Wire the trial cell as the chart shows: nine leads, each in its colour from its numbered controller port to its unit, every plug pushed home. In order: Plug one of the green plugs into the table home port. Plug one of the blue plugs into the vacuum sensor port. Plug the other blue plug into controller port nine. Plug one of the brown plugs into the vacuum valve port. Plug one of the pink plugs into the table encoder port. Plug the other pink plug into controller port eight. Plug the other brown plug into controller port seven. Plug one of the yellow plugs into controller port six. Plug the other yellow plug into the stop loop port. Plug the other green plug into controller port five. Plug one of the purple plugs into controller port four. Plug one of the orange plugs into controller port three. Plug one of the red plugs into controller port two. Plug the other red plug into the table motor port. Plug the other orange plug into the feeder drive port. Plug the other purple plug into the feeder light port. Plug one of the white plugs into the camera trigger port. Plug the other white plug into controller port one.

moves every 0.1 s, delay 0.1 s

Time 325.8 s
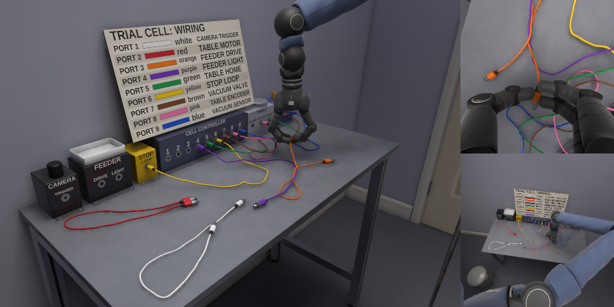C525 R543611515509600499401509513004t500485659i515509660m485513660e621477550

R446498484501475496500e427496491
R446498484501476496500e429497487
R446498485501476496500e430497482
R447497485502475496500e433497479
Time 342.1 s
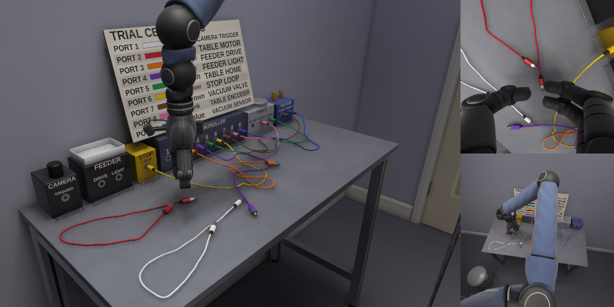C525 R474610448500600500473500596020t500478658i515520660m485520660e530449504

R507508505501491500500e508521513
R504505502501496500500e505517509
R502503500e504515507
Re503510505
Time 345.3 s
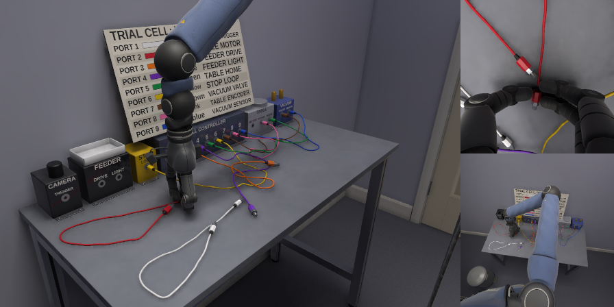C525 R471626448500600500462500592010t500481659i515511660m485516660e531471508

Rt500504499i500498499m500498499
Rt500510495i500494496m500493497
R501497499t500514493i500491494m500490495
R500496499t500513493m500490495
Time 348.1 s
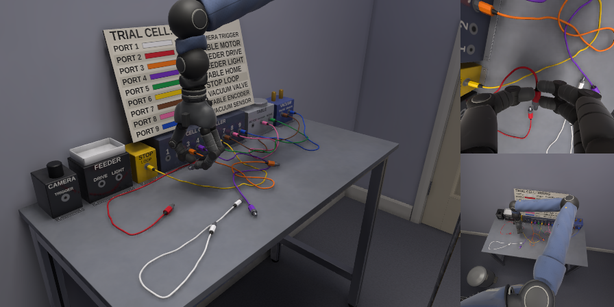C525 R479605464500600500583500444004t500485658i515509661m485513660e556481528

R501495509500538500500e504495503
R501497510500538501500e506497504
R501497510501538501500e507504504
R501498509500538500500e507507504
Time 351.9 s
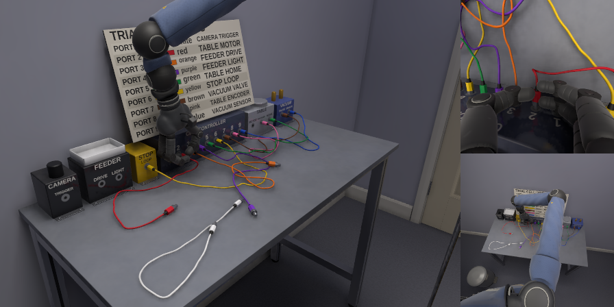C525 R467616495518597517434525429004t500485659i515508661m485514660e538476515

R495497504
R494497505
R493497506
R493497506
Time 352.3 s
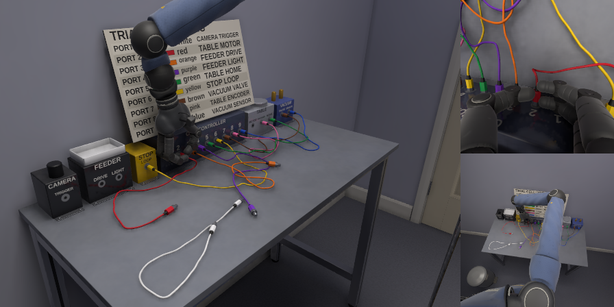C525 R466616496518597517435525428004t500485659i515508661m485513660e537476514

R492497507
R500498499500501500500
R501498499
hold
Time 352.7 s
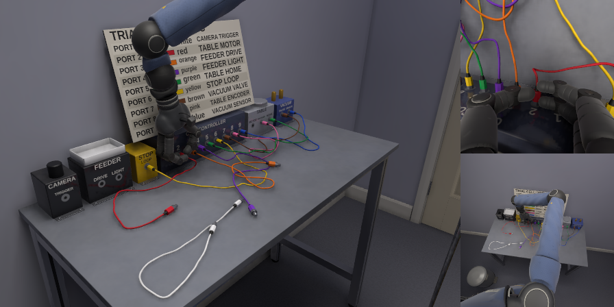C525 R466616496516597518436524427004t500485659i515508660m485513660e538476515

hold
hold
hold
R500497499499502499500
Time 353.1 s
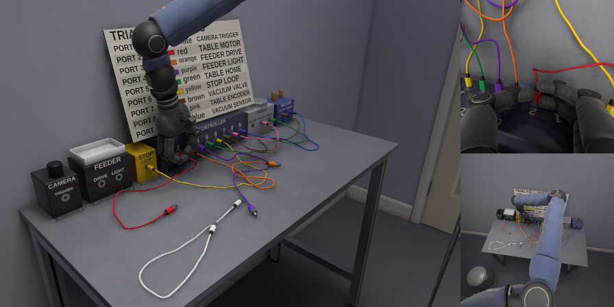C525 R466616496517597518436525427004t500485659i515508661m485513660e538476515

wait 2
R501497499
Rt500512492i500491494m500490494
R501496498t500502497i500503498m500500498
Rt500494500i500511500m500506500
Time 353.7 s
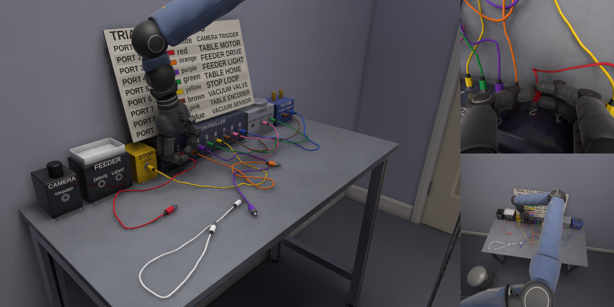C525 R466616496517597518436525428004t500485659i515508660m485513660e538476515

R502497498t500493500i500512500m500507500
R502496497t500492501i500510501m500507500
R501493496t500497500i500504500m500505500
R501490495m500502500
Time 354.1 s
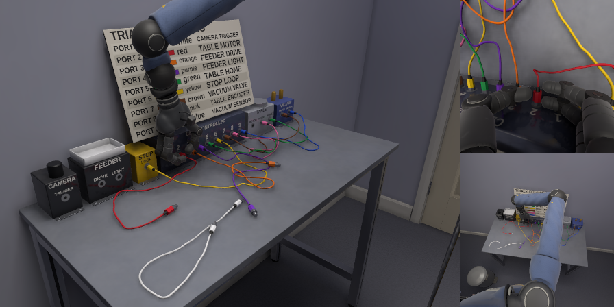C525 R466615496517597517435524428021t500478658i515520660m485521660e538475515

R505491492500501500500t500501500m500499500
R509492488500502500500e501496501
R513490481499506501500e500486499
R514487473499511501500e499486499
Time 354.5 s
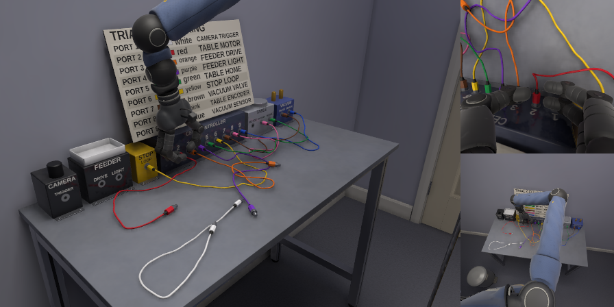C525 R469611492517597516433524430020t500478658i515520660m485521660e539471516

R507487469498519502500e501497501
R499490468497527504500e503507503
R492496467497534505500e500511500
R486496466497539506500e498502499
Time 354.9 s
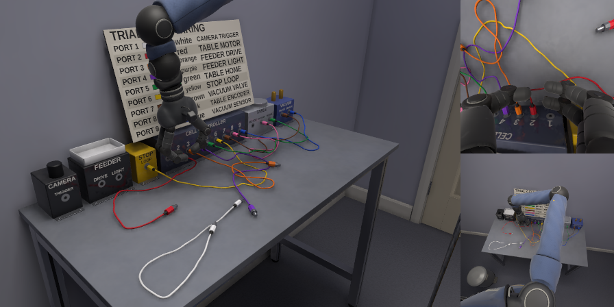C525 R471607478517598508412519456020t500478658i515520660m485521660e540471516

R487498463498541507500e500509500
R492498459500540507500e502515504
R497500455501538507500
R498502453501537507500
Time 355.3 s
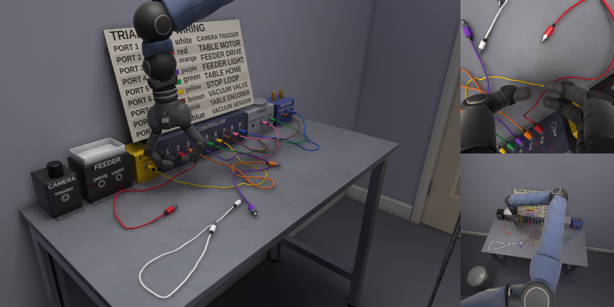C525 R466607461509600499401509514020t500478658i515520660m485521660e539475516

R499505456501531506500e493519494
R499508461501523504500e488516489
R499508471501515503500e492521492
R500509480501509502500e500535497
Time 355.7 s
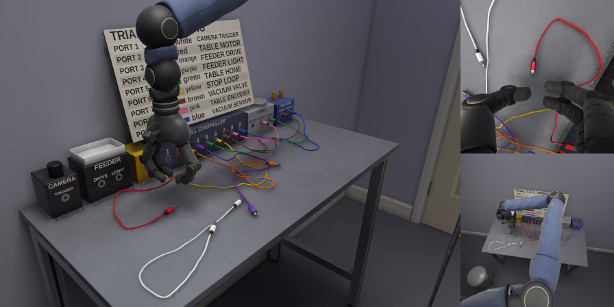C525 R465610444502600499416502554020t500478658i515520660m485520660e535483512

R502506490e503529500
R501502496e502513500
Re501506500
R500499498
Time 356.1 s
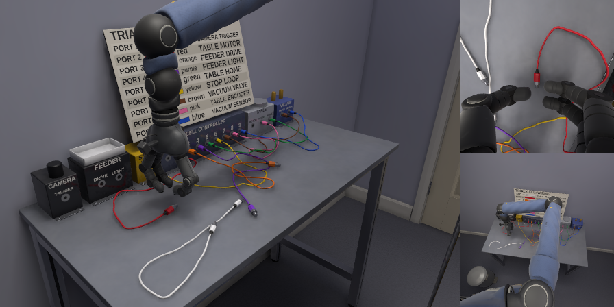C525 R465612440500600500419500558020t500478658i515520660m485520660e536491512

R501500498500500500500
R501499499
hold
hold
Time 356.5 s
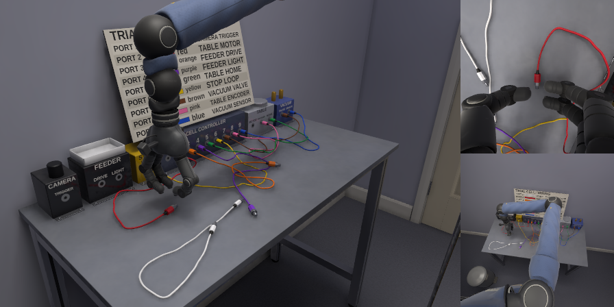C525 R465613440500600500419500558020t500478658i515520660m485520660e536491512

R497507493500498500500
R493516488500495500500
R493520489501495500500
R496518492
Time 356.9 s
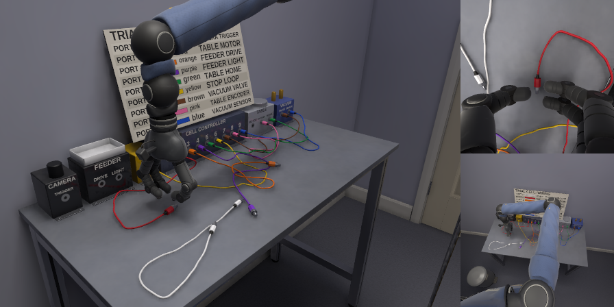C525 R463617437501600500416501554020t500478658i515520660m485520660e533495508

R500515496500499501500
R501511498
R500507499
R500504499
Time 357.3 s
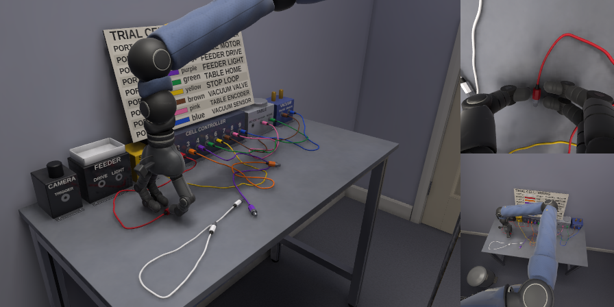C525 R462624436500600500415500553020t500478658i515520660m485520660e532498507

R501502498
R501500498
hold
hold
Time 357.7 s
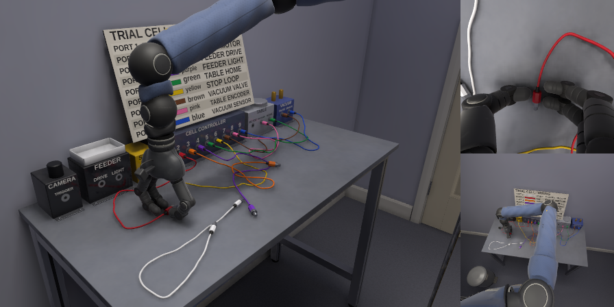C525 R462625436500600500415500553020t500478658i515520660m485520660e532499507

R500499499500501500500t500505500i500495500m500495500
R500500498500502500500
Ri500495500m500495500
Rt500503500i500495500m500495500
Rt500498500i500495500m500501500
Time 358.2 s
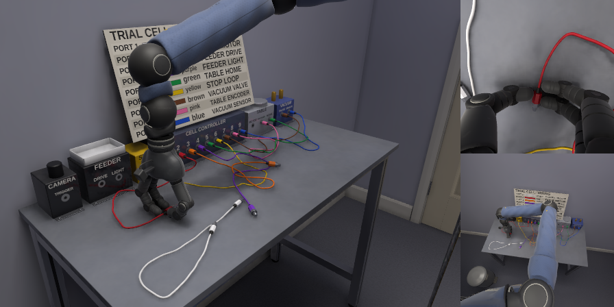C525 R462626436500600500416500554011t500483658i515515660m485516660e532499507

Ri500495500m500501500
Ri500495500
Ri500495500
R501498499i500494500
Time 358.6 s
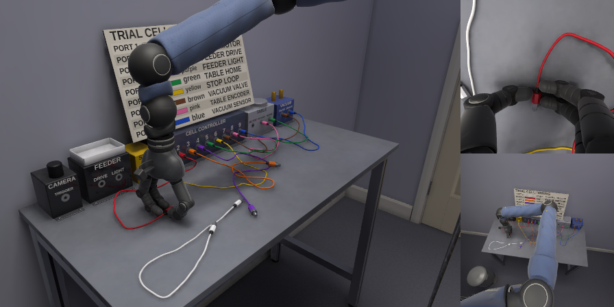C525 R462626436500600500416500554011t500481658i515510661m485516660e532499507

Ri500494499
R501497498i500494499
R501496499t500508497i500495497m500494498
R501494500t500514493i500491493m500489495
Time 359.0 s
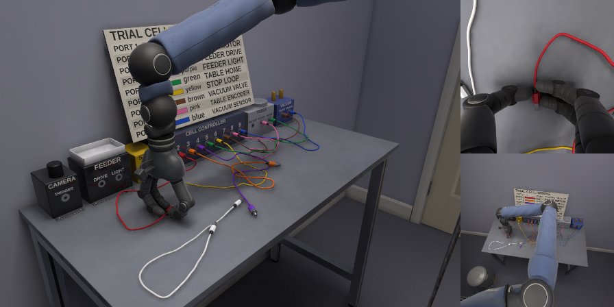C525 R462625435500600500416500554009t500480659i515506661m485517660e533499507

R502491502t500518490i500488491m500485492
R504484506t500517490i500487491
R507478511t500517490i500486491m500487493
R511475518
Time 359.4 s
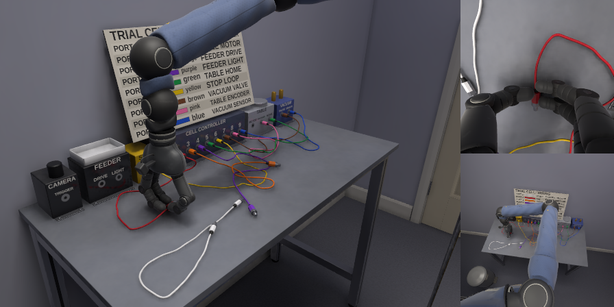C525 R463620438500600500416500554004t500483658i515506660m485513659e535496511

R515473527t500518489i500485491e520481521
R520475537
R524478544
R527484549500499499500
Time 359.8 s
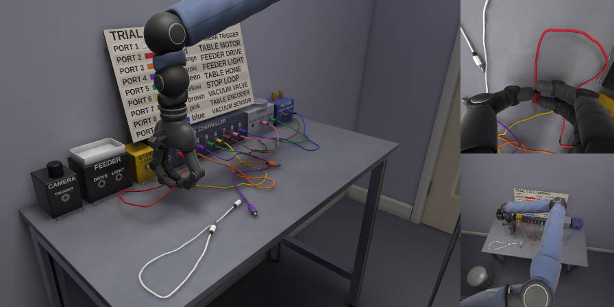C525 R470610452499600500416499554003t500484659i515506661m485513660e549488523

R528488551500497499500e541488528
R529490550501488499500e543485527
R530490550501479499500e545489525
R532491550500473499500e546491523
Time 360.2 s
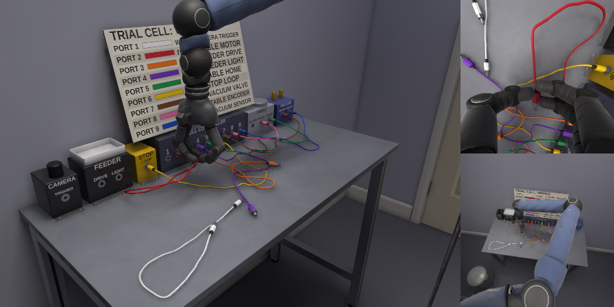C525 R483605475500600500410500543003t500484659i515506661m485513660e568483535

R533492550500470499500e547489521
R534495549501470499500e547491519
R534493549501470500500e547491516
R535496548500470498500e543494514
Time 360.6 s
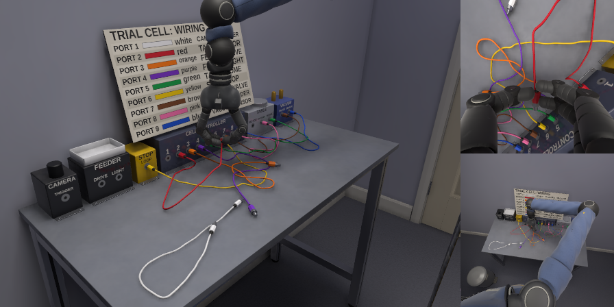C525 R497603497500600500400500499003t500484659i515506661m485513660e590478544

R535496548501470496500e536493511
R536501546503470494500e528496507
R535500547504469492500e519493504
R535501547505470491500
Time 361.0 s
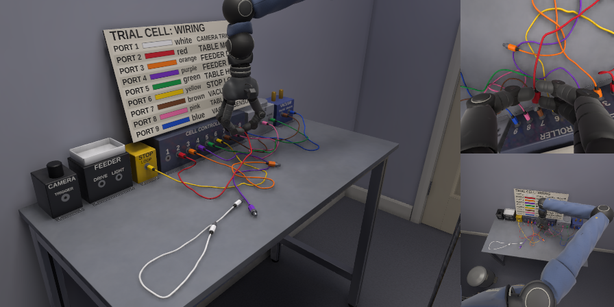C525 R513602519505600503411506455003t500484659i515506661m485513660e604474547

R534503547506473492500
R534507546507482492500
R532512543508491493500e508503501
R527519535506497495500e508506502
